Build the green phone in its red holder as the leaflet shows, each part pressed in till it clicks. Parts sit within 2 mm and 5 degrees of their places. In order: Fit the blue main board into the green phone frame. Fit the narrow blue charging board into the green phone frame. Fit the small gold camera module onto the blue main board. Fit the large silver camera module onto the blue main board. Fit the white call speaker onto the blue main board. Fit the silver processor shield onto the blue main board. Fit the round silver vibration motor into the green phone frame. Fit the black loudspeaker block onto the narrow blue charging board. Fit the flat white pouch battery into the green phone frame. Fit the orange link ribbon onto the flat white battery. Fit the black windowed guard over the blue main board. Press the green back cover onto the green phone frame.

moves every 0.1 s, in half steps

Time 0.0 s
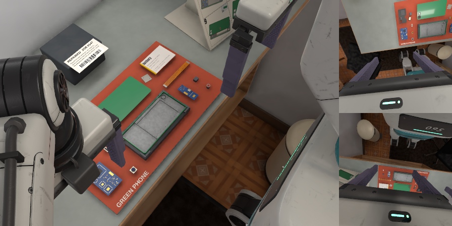C559 R537612343500600500439500421128e576579397 L471621288500600500561500579128e488558215

hold
B501500506
B504500519
B507500537
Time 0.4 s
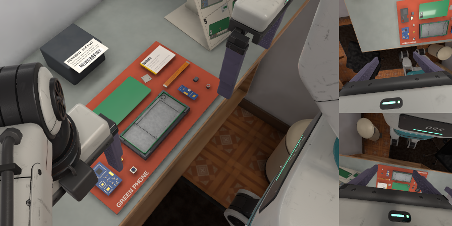C559 R535612342500600500441500420128e573579397 L470621286500600500559500581128e489558213

R497500499 B510500552
L498500496 B511501560
R499500498 B511501561
R499500498 B510501555
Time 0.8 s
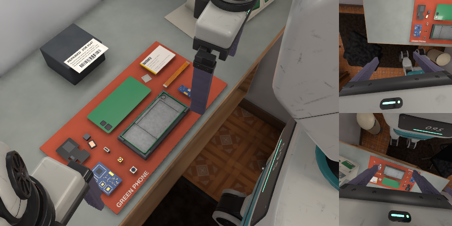C559 R519612335500600500457500410128e549579397 L467621266500600500543500590128e498559200

B508500543
R501500502 L501500502 B505500526
hold
R502500501 L501500504
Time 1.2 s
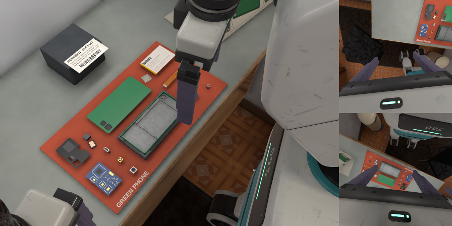C559 R514612332500600500463500407128e537579395 L466621260500600500537500593128e503559194

hold
hold
hold
R491508496500510500460e506490500 L498500478e496518478
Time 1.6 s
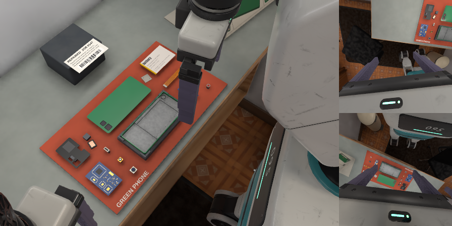C559 R515612332500600500462500407128e537579395 L467621260500600500537500593128e503558195

R482518492500520500460e514480498 L499500457e493534458
R472526487500528500460e517474496 L498502451e500534459
R467532486500534500460e518468491 L498500459e505524470
R466534488500536500476e513472488 L498500478
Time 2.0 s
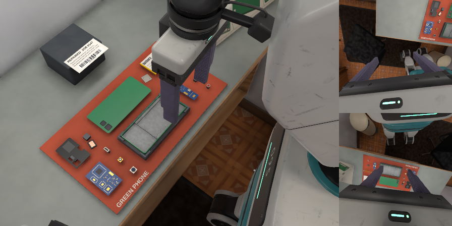C559 R508618329501600500442501418088e540574393 L466621251500600501537500593128e503565187

R466532488500538502500e501486487 L500500494
R464532487499538502500e489498488
R464534487498536500500e484502488
R465534486500536500500
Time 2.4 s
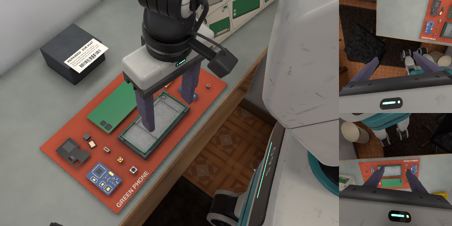C559 R501626326501600500422501438079e539572390 L466621251500600500537500593128e503565186

R465534486500536502500
R465534486500536502500
R466534488500536500500
R465534486498538500500
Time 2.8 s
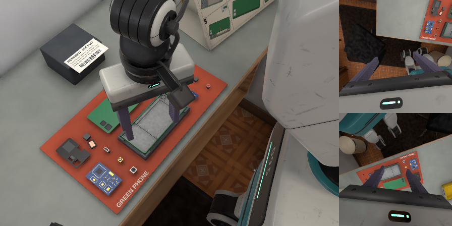C559 R493633323501600500407501462079e534573386 L466621251500600500537500593128e503565186

R465534486499538502500
R465534486500536502500
R465532486500536500500
R465534486500536500500
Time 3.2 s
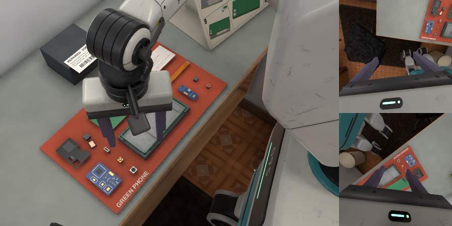C559 R485641320501600500401501490079e530574382 L466621251500600500537500593128e503565186

R465534486500536502500
R465534486499536502500
R465532486499536502500
R464534487500536500500
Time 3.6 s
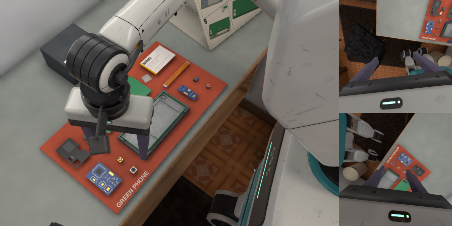C559 R478648317500600500402500518079e525577377 L466621251500600500537500593128e503565186

R464534487500538500500
R465534486500538502500
R465534486500536502500
R465534486500536502500
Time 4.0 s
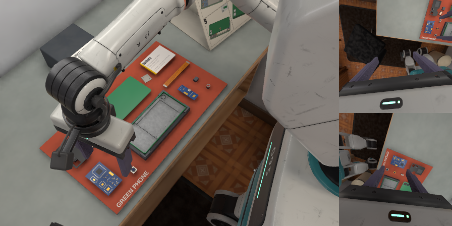C559 R470656314500600500411500545079e520580370 L466621251500600500537500593128e503565186

R468530488498534500500
R477522491498524500500
R484514494500516502500
R491510496500510502500 L500500500
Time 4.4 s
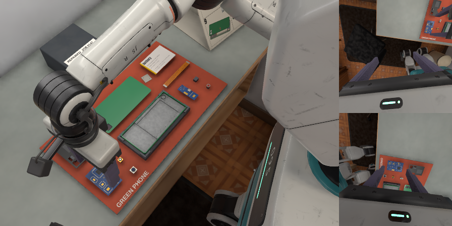C559 R465660312500600500420500560079e517583366 L466621251500600500537500593128e503565186

R493506498500506500500
hold
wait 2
R500500500
hold
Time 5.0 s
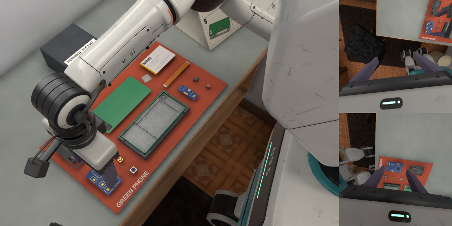C559 R465661312500600500421500561079e517584365 L466621251500600500537500593128e503565186

hold
R504522501
R509542502
R507546502
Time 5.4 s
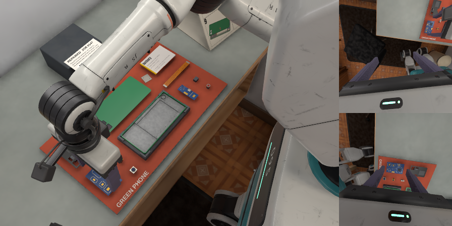C559 R466667312500600500421500561079e516585366 L466622251500600500537500593128e503565186

R505542503
R504534499
R502524500
R500514500
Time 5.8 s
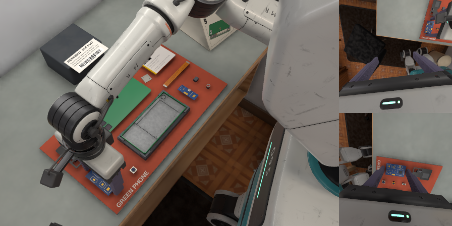C559 R466673312500600500421500561079e515588367 L466621251500600500537500593128e503565186

R500506500
hold
R500500500500500502486
hold
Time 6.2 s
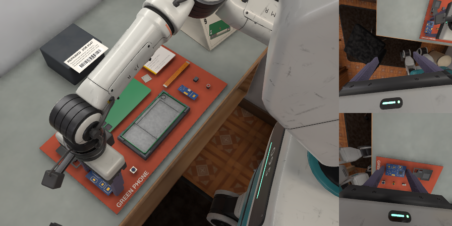C559 R466674312500600500421500561079e515589367 L466621251500600500537500593128e503565186

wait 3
R500500500500500500492
hold
hold
R500480500500500498500
R503462503
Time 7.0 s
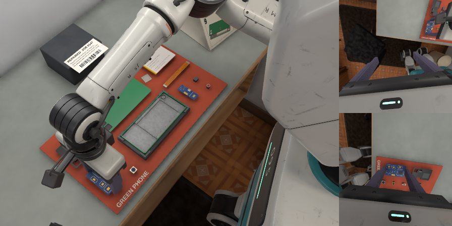C559 R466672312500600500421500561071e515588367 L466622251500600500537500593128e503565186

R515462517
R527474532
R541490555
R553504569e543484571
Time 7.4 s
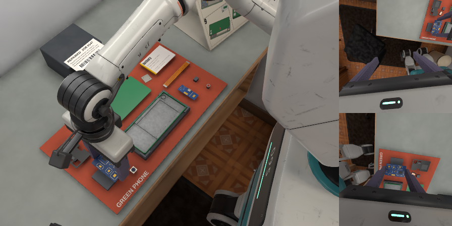C559 R472666320500600500421500561071e520584375 L466622251500600500537500593128e503565186

R558508574e550486572
R555508570e548492566
R542508551e537498548
R527506532e524500529
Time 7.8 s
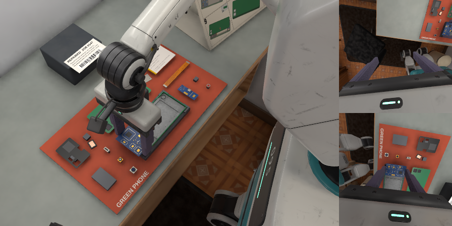C559 R482668333500600499421500561071e531582389 L466621251500600500537500593128e503565186

R513502519e514498515
R507500511
hold
hold
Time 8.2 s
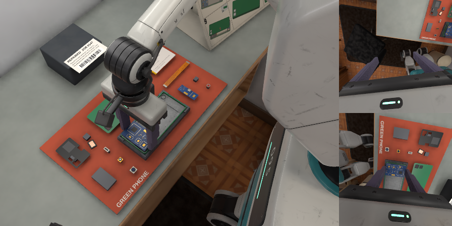C559 R485669337500600500421500561071e532582392 L466621251500600500537500593128e503565186

R500500500
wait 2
R500504500
R500508500500502500500
R500508500
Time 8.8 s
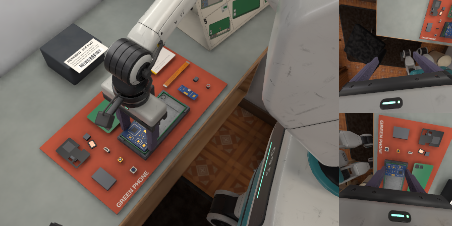C559 R485670337500600500421500562071e532582392 L466621251500600500537500593128e503565186

R500506500498500500514
R500502500498500500506
R500500500500500500500
hold
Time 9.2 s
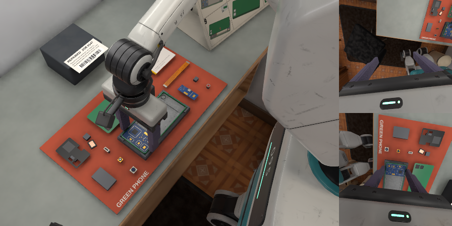C559 R485670337500600499421501562076e532582392 L466621251500600500537500593128e503565186

hold
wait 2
R500498500
R500496500500500500460
R500498500500500500460
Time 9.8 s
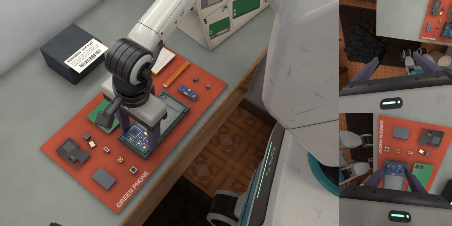C559 R485670337500600500421500562077e532582392 L466621251500600500537500593128e503565186

R500500500500500500460
hold
R500500500500500500460
R500500500500500500463
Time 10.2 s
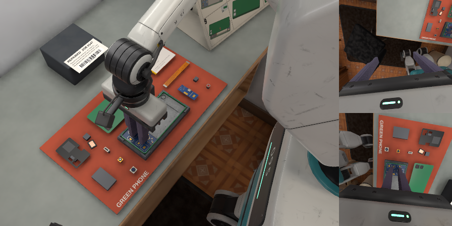C559 R485670337500600500421500562008e532582392 L466621251500600500537500593128e503565186

hold
hold
hold
R500506500
R500512500
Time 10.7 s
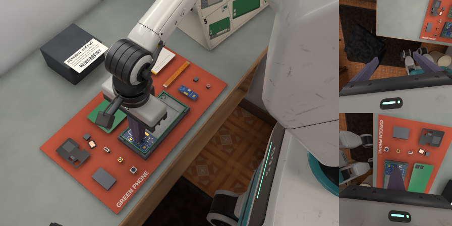C559 R485670337500600500421500562000e532582392 L466621251500600500537500593128e503565186

R500512500
R500510500
hold
hold
R500492500
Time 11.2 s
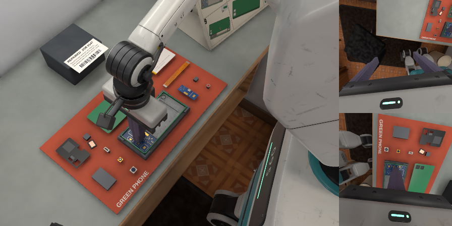C559 R485671337500600500421500562000e532583392 L466621251500600500537500593128e503565186

R503476503
R514470515
R531478533500500500540
R547492556500500500540
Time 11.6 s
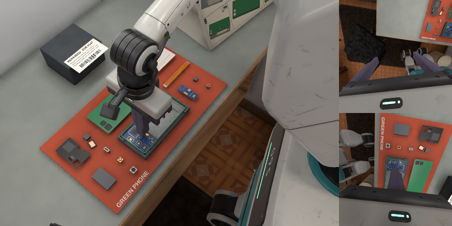C559 R487667339500600500421500562000e537581396 L466622251500600500537500593128e503565186

R562502573500500500540e573502560
R570506579500500500540e586508562
R570508579500500500540e591516557
R570508579501500498540
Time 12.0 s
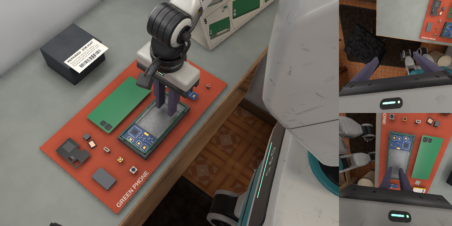C559 R501667355499600499421500561025e555583409 L466622251500600500537500593128e503565186

R567506576501500498526
R552506557
R533504539
R518502522
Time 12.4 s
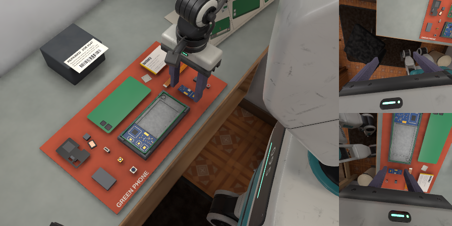C559 R514668370499600499421500562062e572589417 L466621251500600500537500593128e503565186

R509500512
hold
hold
hold
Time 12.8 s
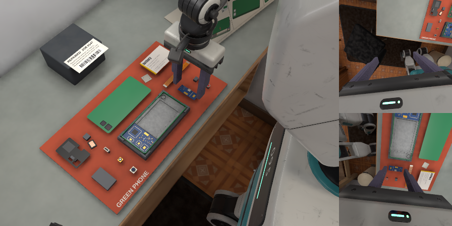C559 R515669371500600500421500562062e573590418 L466621251500600500537500593128e503565186

hold
hold
R500512500
R500524500
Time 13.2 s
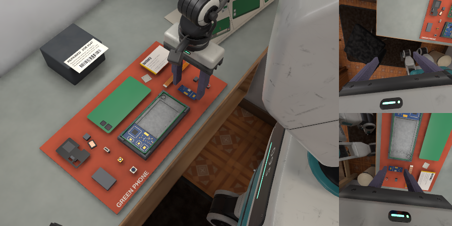C559 R515670371500600500421500562062e573590418 L466621251500600500537500593128e503565186

R500524500
R500518500
hold
R500504500
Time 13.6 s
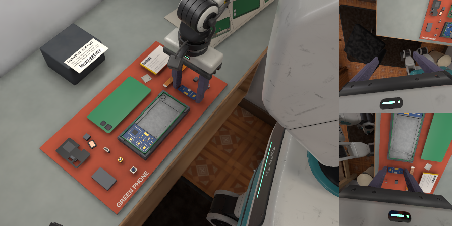C559 R515673371500600500421500562062e572592418 L466621251500600500537500593128e503565186

hold
R500500502500500500486
R500500500
R500500500
hold
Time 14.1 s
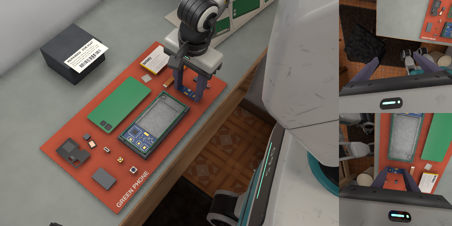C559 R515674371500600500421500562054e572592418 L466621251500600500537500593128e503565186

hold
hold
R500500500500500500493
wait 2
R500478498e503484495
R494460493
R479466474
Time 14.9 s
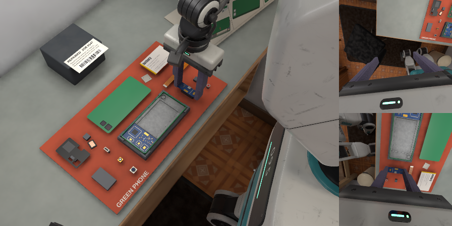C559 R515669371500600500421500562054e573589417 L466621251500600500537500593128e503565186

R464486458
R462500456
R470506464
R482506478
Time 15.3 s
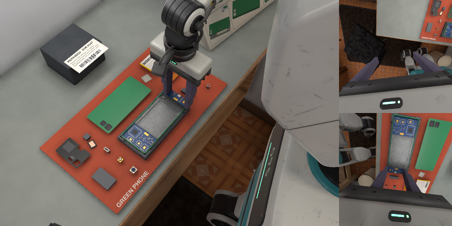C559 R507668362501600500421500562054e561585412 L466622251500600500537500593128e503565186

R491504488
hold
hold
hold
hold
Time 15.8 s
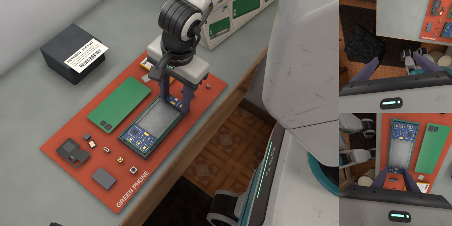C559 R506668360500600500421500562054e559585412 L466621251500600500537500593128e503565186

hold
R498504500
R498508500
R500508500502498501500
R500504500502498501515
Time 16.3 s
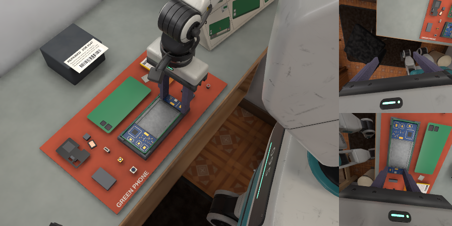C559 R506670361500600500421500561054e558585412 L466621251500600500537500593128e503565186

R500502500500500500505
hold
hold
hold
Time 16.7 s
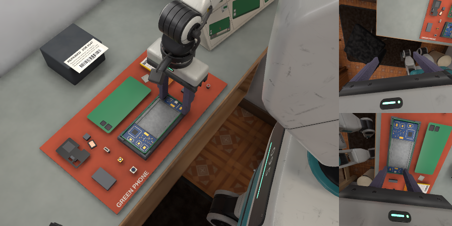C559 R506670361500600500421500561059e558585412 L466621251500600500537500593128e503565186

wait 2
R497498497
R496496493500500500460
R497498495500500500460
R500500498500500500460
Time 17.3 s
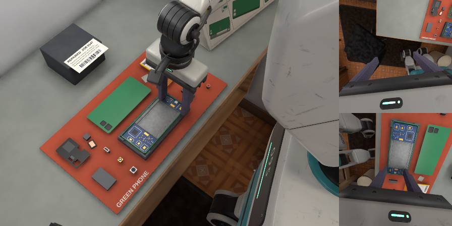C559 R505670360500600500421500561059e557585411 L466622251500600500537500593128e503565186

R500500500
R500500500500500500462
hold
hold
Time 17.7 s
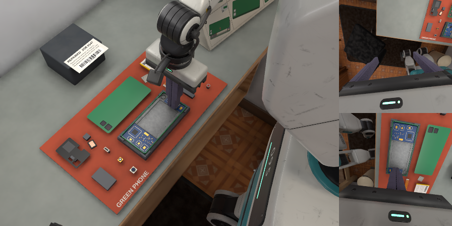C559 R505670360500600500421500561000e557585411 L466621251500600500537500593128e503565186

hold
hold
R500504500
R500508500
R500510500
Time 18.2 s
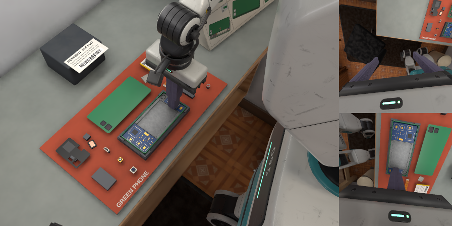C559 R505670360500600500421500561000e557585411 L466621251500600500537500593128e503565186

R500508500
hold
hold
R500492500e503490497
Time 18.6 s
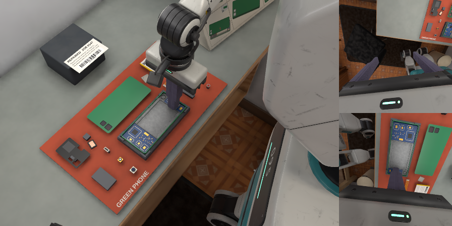C559 R505671360500600501421499561000e557585411 L466621251500600500537500593128e503565186

R498478499
R485474483
R470480464500500500518
R450492443
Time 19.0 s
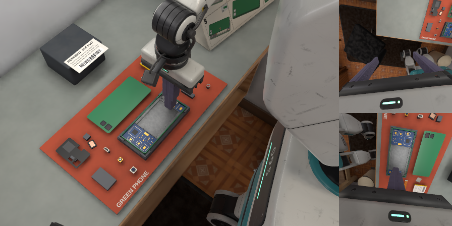C559 R502666356500600501421500561000e553582408 L466621251500600500537500593128e503565186

R435502426
R430508419e414490431
R430508419
R432506419
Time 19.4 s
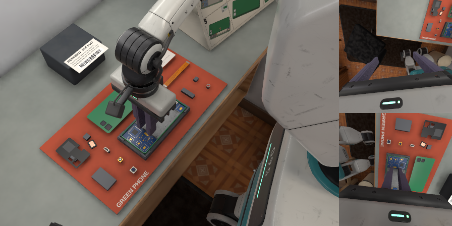C559 R488667339501600501421500561018e535581393 L466622251500600500537500593128e503565186

R432506422499498502500
R448506441
R465504461
R480500478
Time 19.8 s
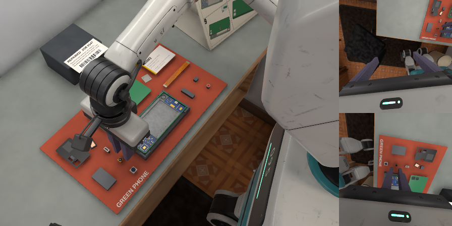C559 R477668325500600501420500561018e524583381 L466622251500600500537500593128e503565186

R489500490
hold
hold
R500500500
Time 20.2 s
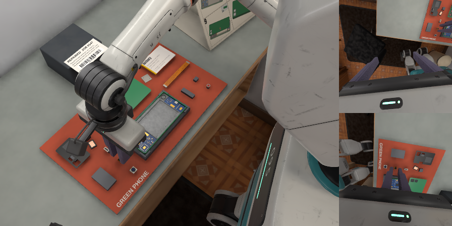C559 R475668324500600500420500560018e523583379 L466621251500600500537500593128e503565186

hold
hold
R500510500
R500520502
R500522502
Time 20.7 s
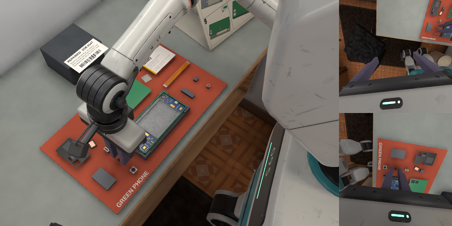C559 R475671324500600500420500560018e522584380 L466621251500600500537500593128e503565186

R500516500500502500500
R500508500
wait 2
R500500500500500500489
hold
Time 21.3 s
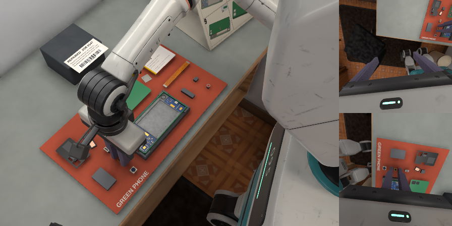C559 R475673324500600500421500561018e522585380 L466621251500600500537500593128e503565186

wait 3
R500500500500500500497
hold
hold
R502480501
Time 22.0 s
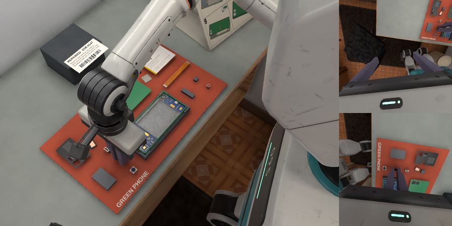C559 R475672324500600500421500561009e522585379 L466622251500600500537500593128e503565186

R508462506498500499500
R527470524e528478528
R543492540
R542504541
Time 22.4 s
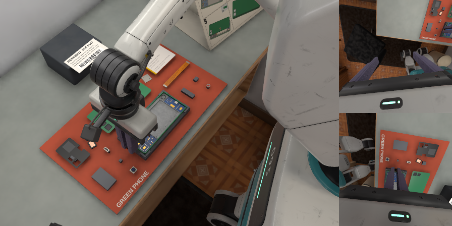C559 R481667329500600499421500561009e527582385 L466621251500600500537500593128e503565186

R533506531
R519506518
R511504510
hold
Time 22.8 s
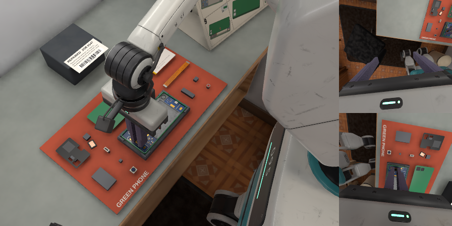C559 R486669334500600499421501561009e531582390 L466622251500600500537500593128e503565186

hold
hold
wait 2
R500504500
R498508500502500501500
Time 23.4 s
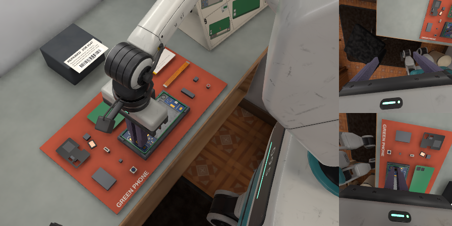C559 R486669334500600499421501561009e531582390 L466621251500600500537500593128e503565186

hold
R500504500
R500506500
R500508500
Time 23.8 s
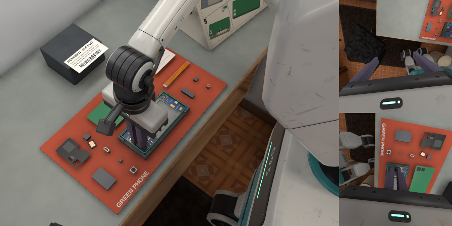C559 R485671334500600500421500561009e531582390 L466621251500600500537500593128e503565186

R500508500
R500508500
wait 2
R500504500
R500502500500500500506
hold
R500500500
